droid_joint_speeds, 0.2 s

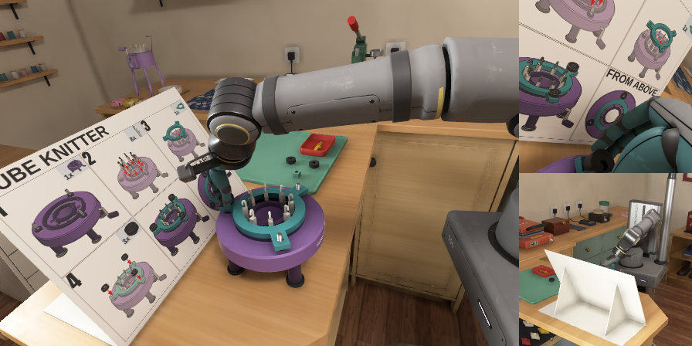R joints -49 47 -59 72 9 58 58, 601 50 119, 0 1 -100, 61 -79 -1, 18, tips 13 23 104, 17 52 105, 4 55 105. Torso joints 539. Base. Camera 419 448 425, 23 -82 -52, -97 -20 -11

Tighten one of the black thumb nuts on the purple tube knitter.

[0.70, 0.71, 0.00, -1.51, 0.26, 1.55, 1.24, 0.96, 0.000, 0.000, 0.000, 0.000, 0.000, 0.000, 0.000, 0.000, 0.000, 0.001, 0.000, 0.000, 0.00]
